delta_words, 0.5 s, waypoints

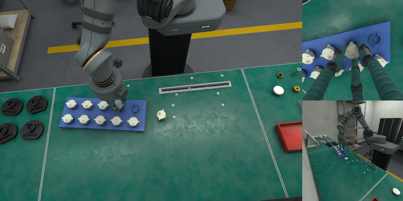R -159 666 290, 0 100 0, 90 0 43, 33. Base. Camera 1528, -4 91 41, 100 4 0

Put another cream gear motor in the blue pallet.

R down 5 close 6
